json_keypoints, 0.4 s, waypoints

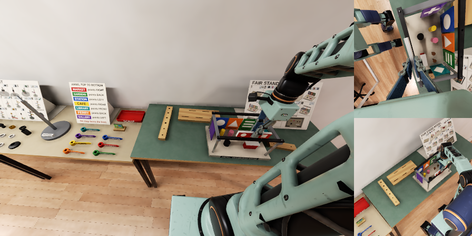R 334 -178 209, 0 0 -100, 100 0 0, 9. Base. Camera 1 140 618, 70 4 -72, 6 -100 0
{"arm": {"points": [334.0, -179.0, 328.8, 319.8, -178.4, 208.8, 348.5, -178.5, 208.8]}, "base": [0.0, 0.0, 0.000]}

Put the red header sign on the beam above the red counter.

{"arm": {"points": [332.9, -178.8, 323.4, 323.1, -178.3, 203.3, 343.1, -178.4, 203.4]}}
